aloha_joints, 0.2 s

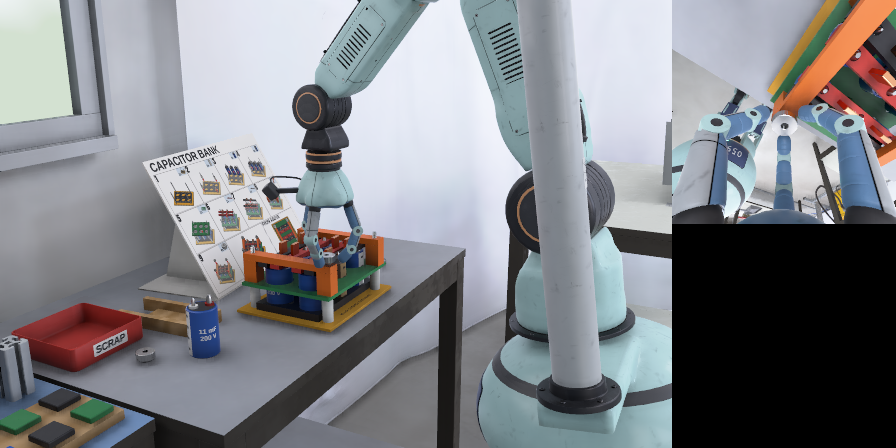R joints 5 7 124 1 42 80, 360 -28 132, 0 0 -100, 8 -100 0, 38, tips 0 -27 147, 24 14 147, -23 13 147. Torso joints 270. Base. Camera -218 948 493, 48 -84 -26, -87 -49 -2
[0.080, 0.114, 2.163, 0.022, 0.724, 1.397, 0.27, 0.000, -0.027, 0.147, 0.024, 0.014, 0.147, -0.023, 0.013, 0.147, 0.270, 0.000, 0.000, 0.000]

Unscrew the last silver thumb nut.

[0.080, 0.113, 2.164, 0.024, 0.722, 1.910, 0.27, 0.000, -0.028, 0.147, 0.024, 0.014, 0.147, -0.024, 0.014, 0.147, 0.270, 0.000, 0.000, 0.000]
